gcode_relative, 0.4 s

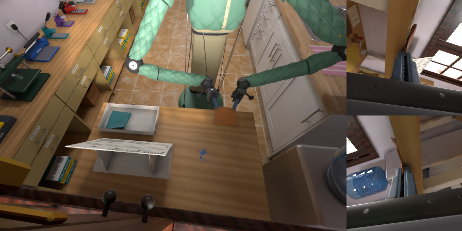R 545 56 4, 93 35 -13, -14 0 -99, 3. L 543 164 6, 93 -34 -13, 14 0 99, 3. Base. Camera 1157 -110 868, -52 -11 -85, -12 99 -5

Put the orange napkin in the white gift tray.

T1 G91 G1 X-0.7 Y0.0 Z3.6 A0.2 B0.9 C0.0 S0.4
T2 G91 G1 X-0.7 Y-0.1 Z3.2 A0.1 B0.6 C0.0 S0.0
